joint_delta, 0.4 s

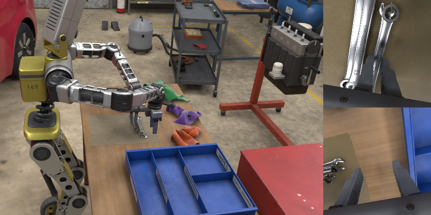R joints 97 39 -108 91 95 -76 51, 486 -189 132, 0 0 -100, 0 -100 0, 50. L joints 84 18 -111 89 85 -67 -17, 431 48 28, 0 0 -100, -100 0 0, 12. Torso joints 432. Base. Camera 86 -1706 1130, 24 84 -49, 97 -23 7

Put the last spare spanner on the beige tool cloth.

L493498498495495505500488 B500500500
